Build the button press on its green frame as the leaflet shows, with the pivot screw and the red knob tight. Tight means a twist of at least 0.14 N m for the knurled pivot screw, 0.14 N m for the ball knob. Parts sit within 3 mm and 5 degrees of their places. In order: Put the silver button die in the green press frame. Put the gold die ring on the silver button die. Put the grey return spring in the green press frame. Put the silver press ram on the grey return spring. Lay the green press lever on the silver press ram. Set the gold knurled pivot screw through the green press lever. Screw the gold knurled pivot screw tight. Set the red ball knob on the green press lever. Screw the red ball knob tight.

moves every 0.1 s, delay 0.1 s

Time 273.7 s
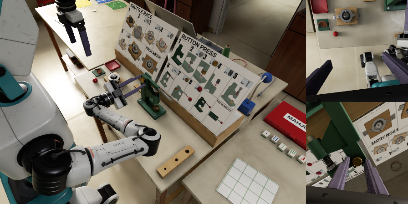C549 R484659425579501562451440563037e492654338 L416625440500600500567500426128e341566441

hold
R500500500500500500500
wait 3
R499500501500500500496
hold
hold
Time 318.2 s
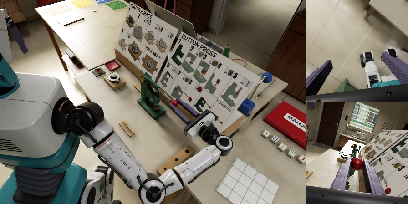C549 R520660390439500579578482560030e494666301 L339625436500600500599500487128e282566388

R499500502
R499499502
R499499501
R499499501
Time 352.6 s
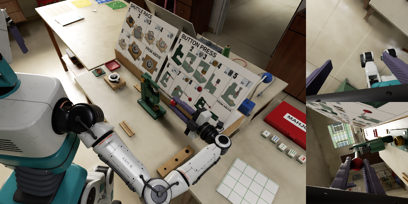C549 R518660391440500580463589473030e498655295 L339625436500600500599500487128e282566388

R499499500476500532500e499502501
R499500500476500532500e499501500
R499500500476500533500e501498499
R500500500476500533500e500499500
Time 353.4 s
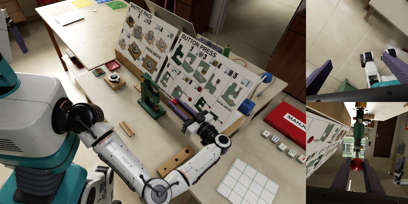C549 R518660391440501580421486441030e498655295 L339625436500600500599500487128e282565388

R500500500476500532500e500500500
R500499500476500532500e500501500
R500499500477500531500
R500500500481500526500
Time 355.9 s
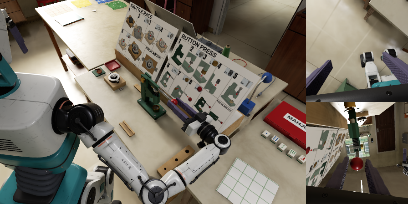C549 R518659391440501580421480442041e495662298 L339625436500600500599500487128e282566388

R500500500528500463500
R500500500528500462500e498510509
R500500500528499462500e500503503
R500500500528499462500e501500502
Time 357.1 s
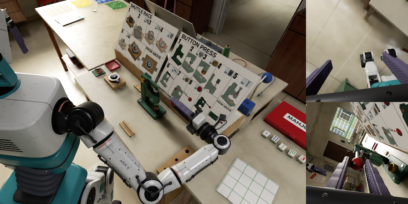C549 R518660391439499580529593524041e493669303 L339625436500600500599500487128e282566388

R500500500528500462500e500500500
R499500499528500462500e500498498
R500500499528500462500e500500499
R500500500528500464500e500500500
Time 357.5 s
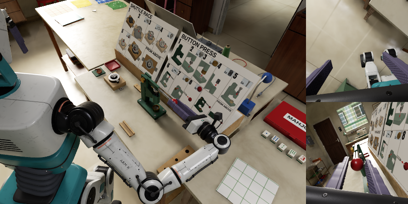C549 R518660392439500579571545555041e493669303 L339625436500600500599500487128e282566388

R500500500523500470500e500500500
R500500500516500479500e500497497
R500500500508500489500
hold
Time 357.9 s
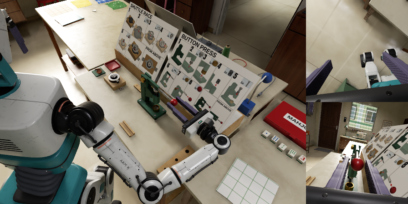C549 R518660392439500579579490561041e493669303 L339625436500600500599500487128e282566388

hold
R500500500500500500497
hold
hold
R500500500500500500497
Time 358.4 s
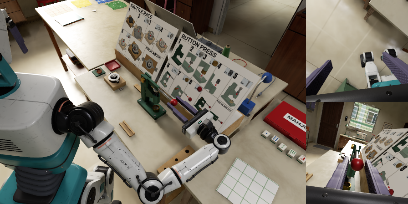C549 R518660392439500579578486561038e493669303 L339625436500600500599500487128e282566388

hold
R500500500500500500497
hold
R500500500500500500497
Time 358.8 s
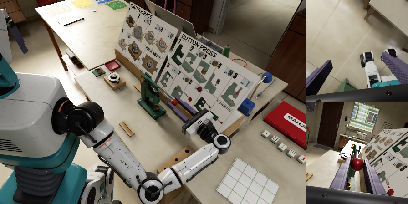C549 R519660392439500579578486561032e493669303 L339625436500600500599500487128e282566388

hold
R500500500500500500497
hold
hold
R500500500500500500497
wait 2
R500500500495500507500
R500500500489500515500
R500500500483500523500
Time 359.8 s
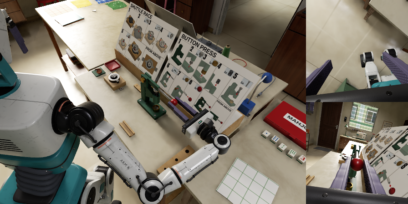C549 R519660392439500579579495561030e494669302 L339625436500600500599500487128e282566388

R500500500478500529500
R499500500476500532500
R499500500475500532500
R500500500475500532500
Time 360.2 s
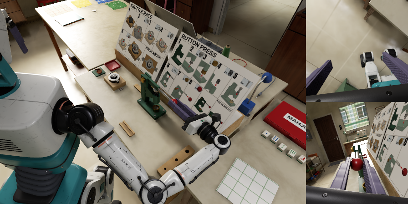C549 R518660392439499579569548554030e495663298 L339625436500600500599500487128e282566388

R500500500476500532500
R500500500476500533500e504489496
R500500500476500533500e501497499
R500499500476500532500e501498500
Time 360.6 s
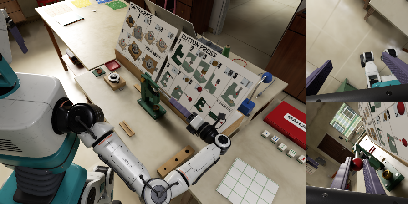C549 R518660392440499580534590527030e497656295 L339625436500600500599500487128e282566388

R500499500476500532500e501499500
R500500500476500532500e500502501
R500500500476500533500e500501501
R500500500476500533500e500499500
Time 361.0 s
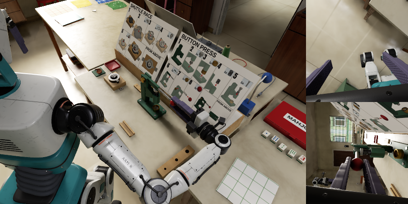C549 R518660391440500580487599490030e498655295 L339625436500600500599500487128e282566388

R500500500476500532500e501499500
R500499500476500532500e500501500
R500499500476500533500e500501500
R500500500476500533500e500501500
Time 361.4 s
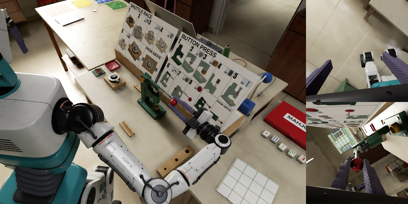C549 R518660391440500580443571458030e498655294 L339625436500600500599500487128e282566388

R500500500476500533500e499502501
R500499500476500533500e499500500
R500499500476500532500e499500500
R500500500476500532500e500499499
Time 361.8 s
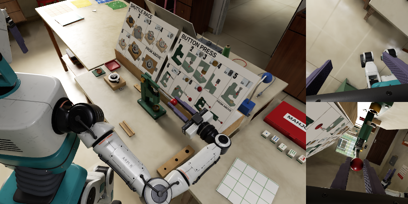C549 R518660391440500580421516441030e498655295 L339625436500600500599500487128e282565388

R500500500476500532500e500500499
R500500500476500533500e499501500
R500499500476500533500e499501500
R500500500475500532500e500498499
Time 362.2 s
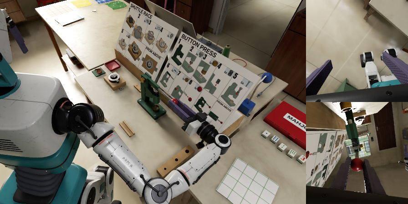C549 R518660392440500580428456446030e498655295 L339625436500600500599500487128e282566388

R500500500476500531500e500499499
R500499500481500526500
R500499500487500518500e501495498
R499500500493500509500
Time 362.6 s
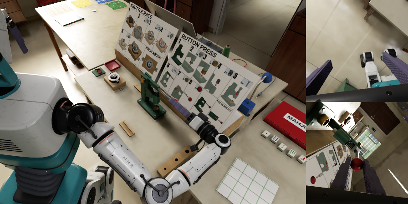C549 R518659392439501580456417467030e498654294 L339625436500600500599500487128e282566388

R499500500498500503500
hold
R500500500500500500500
R500500500500500500511
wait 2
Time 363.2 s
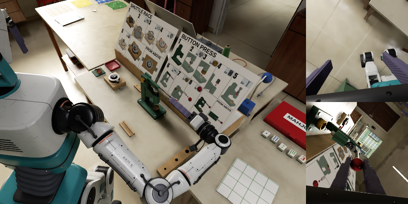C549 R518660392440501580460413470030e498653294 L339625436500600500599500487128e282566388

hold
hold
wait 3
R500500500506500492500
R500500500513500483500
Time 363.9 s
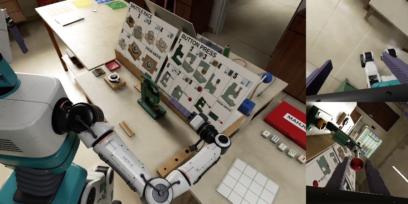C549 R518660392439501580460413470041e498653294 L339625436500600500599500487128e282566388

R500500500520500473500
R500500500525500466500
R500499500528500463500
R500500500529500463500e492524513
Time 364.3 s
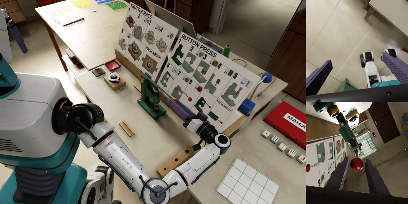C549 R518659392440501580433446450041e496659296 L339625436500600500599500487128e282566388

R500500500528500462500
R500500501528500462500
R500500501528500463500e497510509
R500501500528500463500e499503503
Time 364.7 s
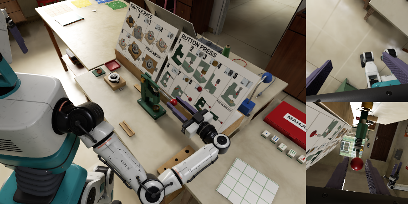C549 R518660392440500580421515441041e493668302 L339625436500600500599500487128e282566388

R500500499528500462500e500500501
R500500500528500462500e500500501
R500500500528500462500e500501501
R500500500528500462500e500501501
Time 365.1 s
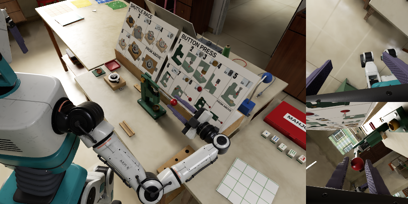C549 R518660392440500580448577462041e493669303 L339625436500600500599500487128e282565388

R500499500528500462500e501500501
R500500500528500462500e501499499
R500500500528500462500e501498498
R500500500528499463500e501499500
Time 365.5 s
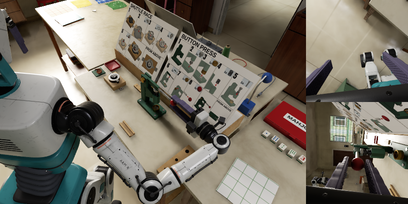C549 R518660392440499580502600502041e493670303 L339625436500600500599500487128e282566388

R500500500528499463500e501500501
R500500500529500462500e500499499
R500500500529500462500e499501501
R500500500528500462500e499502502
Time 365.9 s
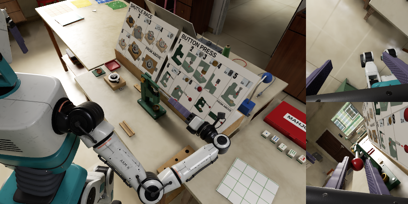C549 R518660392439499579553574542041e493669303 L339625436500600500599500487128e282566388

R500500500528500462500e499500499
R499500500527500464500e500499498
R500500500522500470500e500499498
R500500500516500478500
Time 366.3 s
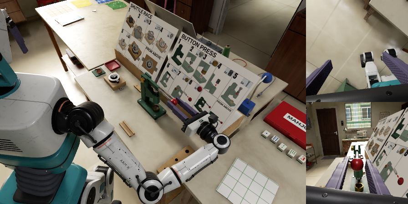C549 R518660392439500579578512561041e493670303 L339625436500600500599500487128e282566388

R500500500509500489500
hold
hold
hold
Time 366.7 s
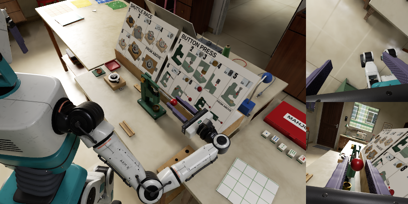C549 R518660392439500579578486561041e493671304 L339625436500600500599500487128e282566388

R500500500500500500497
hold
hold
hold
R500500500500500500497
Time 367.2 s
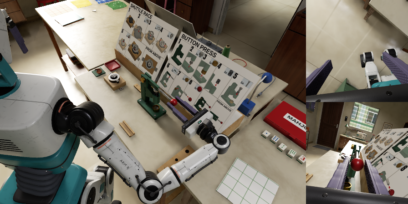C549 R518660392439500579578486561038e493671304 L339625436500600500599500487128e282566388

hold
R500500500500500500497
hold
R500500500500500500497
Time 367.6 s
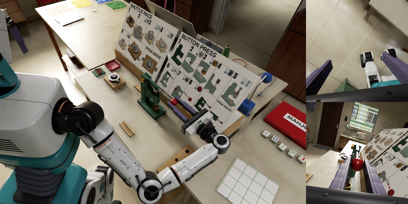C549 R518660392439500579578486561032e493671304 L339625436500600500599500487128e282566388

hold
R500500500500500500497
hold
R500500500500500500497
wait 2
R500500500495500507500
R500500501489500515500
